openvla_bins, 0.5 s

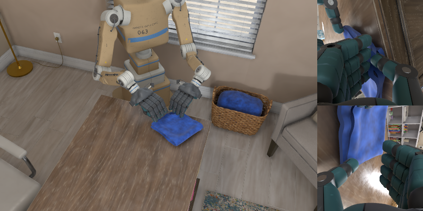R -11 54 1693, 65 76 4, 37 -27 -89, 48, tips 0 -39 180, 43 35 184, 14 35 184, -14 35 184, -43 35 184. L 113 29 1785, -55 83 4, 41 23 88, 0, tips 0 14 180, 43 -7 184, 14 -7 184, -14 -7 184, -43 -7 184. Camera 2145, 0 -68 -73

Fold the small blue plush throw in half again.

128 128 128 128 128 128 79 128 128 128 128 128 128 128 128 128 128 128 128 128 128 128 128 122 124 124 123 133 90 128 160 132 128 106 129 128 106 129 128 106 129 128 107 129
